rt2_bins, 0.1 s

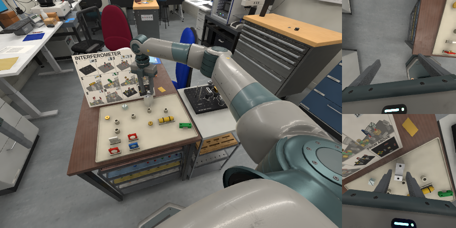R 735 -237 844, 0 0 -100, -75 -66 0, 48. L 562 331 937, 0 0 -100, -1 -100 0, 128. Camera 124 -39 1337, 58 -34 -74, -50 -86 0

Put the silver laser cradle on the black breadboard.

0 128 128 125 128 128 128 160 128 128 128 128 128 128 0
